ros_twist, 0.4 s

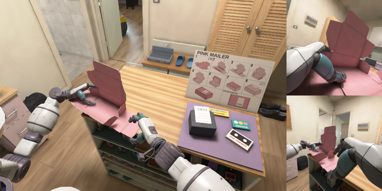R 536 -103 983, 15 69 -71, 81 33 48, 72, tips 21 12 154, 30 104 155, 6 104 155. L 730 244 911, 2 -90 -43, -88 19 -44, 79, tips 42 -12 153, 30 -112 155, 6 -110 154. Base. Camera 126 -342 1649, 67 29 -68, 38 -93 -3

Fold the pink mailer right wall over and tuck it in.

right_twist: {linear: {x: -0.032, y: -0.048, z: -0.038}, angular: {x: 0.23, y: 0.21, z: -0.23}}
right_gripper: {position: 0.074}
right_thumb: {thumb_x: 0.000, thumb_y: 0.000, thumb_z: 0.000}
right_index: {index_x: 0.000, index_y: 0.000, index_z: 0.000}
right_middle: {middle_x: 0.000, middle_y: 0.000, middle_z: 0.000}
left_twist: {linear: {x: 0.000, y: 0.000, z: 0.000}, angular: {x: 0.00, y: 0.00, z: 0.00}}
left_gripper: {position: 0.084}
left_thumb: {thumb_x: 0.000, thumb_y: 0.000, thumb_z: 0.000}
left_index: {index_x: 0.000, index_y: 0.000, index_z: 0.000}
left_middle: {middle_x: 0.000, middle_y: 0.000, middle_z: 0.000}
cmd_vel: {linear: {x: 0.000, y: 0.000}, angular: {z: 0.000}}
